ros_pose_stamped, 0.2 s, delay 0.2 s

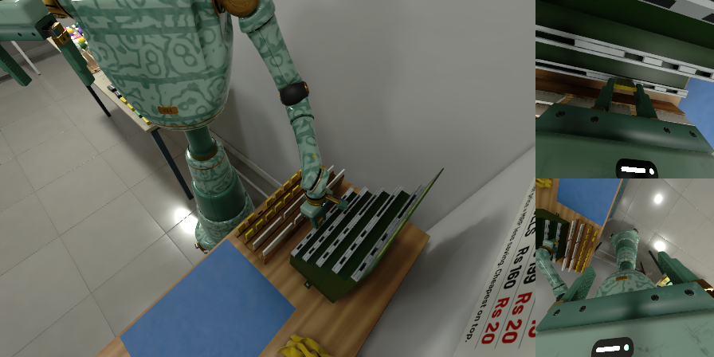R 342 -65 714, 0 0 -100, 0 -100 0, 110. L 352 478 167, 17 18 -97, 74 -67 0, 35. Base. Camera 728 337 959, -57 -5 -82, -3 100 -3
right_pose: {position: {x: 0.3419, y: -0.0649, z: 0.7144}, orientation: {x: -1.000, y: 0.000, z: 0.001, w: 0.000}}
right_gripper: {position: 0.1100}
left_pose: {position: {x: 0.3518, y: 0.4780, z: 0.1669}, orientation: {x: -0.908, y: -0.401, z: -0.115, w: 0.049}}
left_gripper: {position: 0.0347}
base: {forward: 0.0000, left: 0.0000, turn_left: 0.000}

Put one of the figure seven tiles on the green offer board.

right_pose: {position: {x: 0.3419, y: -0.0648, z: 0.7144}, orientation: {x: -1.000, y: 0.000, z: 0.000, w: 0.000}}
left_pose: {position: {x: 0.3522, y: 0.4780, z: 0.1665}, orientation: {x: -0.906, y: -0.405, z: -0.110, w: 0.050}}
left_gripper: {position: 0.0487}
base: {forward: 0.0001, left: 0.0000, turn_left: 0.000}
